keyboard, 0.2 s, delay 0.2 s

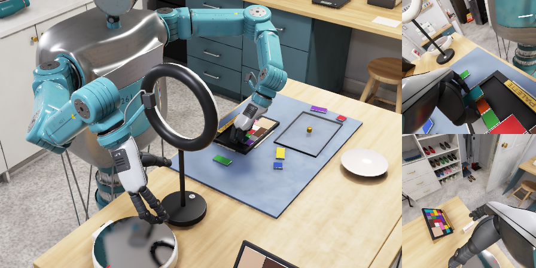R -79 681 798, 56 75 34, -5 44 -90, 96, tips 15 -12 123, 21 106 124, 4 106 125. L 116 969 1380, -7 97 23, 62 -14 77, 12, tips 18 -27 107, 18 -65 109, 7 -44 63. Base. Camera 1010, -1 57 82, 100 1 0

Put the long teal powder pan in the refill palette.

L> d1 x12
